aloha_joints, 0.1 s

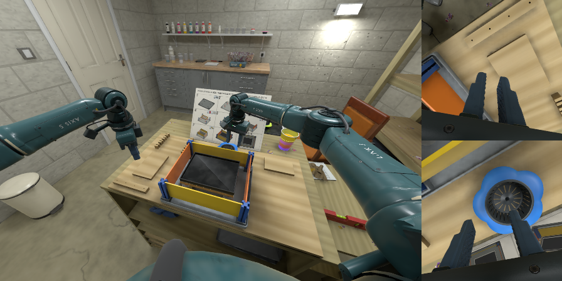R joints 85 27 -92 52 -91 84 -111, 614 -249 98, 0 0 -100, 71 71 0, 46. L joints 86 31 -81 78 -94 96 -28, 544 166 169, 0 0 -100, 96 26 -1, 16. Torso joints 409. Base. Head -13 38. Camera 113 -19 530, 77 -18 -62, -22 -97 0
[1.501, 0.538, -1.419, 1.363, -1.648, 1.671, -0.488, 0.15, 1.480, 0.478, -1.598, 0.900, -1.592, 1.465, -1.930, 0.41, 0.409, 0.000, 0.000, 0.000, -0.225, 0.664]

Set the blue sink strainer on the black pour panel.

[1.501, 0.538, -1.419, 1.363, -1.648, 1.672, -0.488, 0.15, 1.451, 0.499, -1.604, 0.924, -1.601, 1.434, -1.925, 0.41, 0.409, 0.000, 0.000, 0.000, -0.224, 0.664]
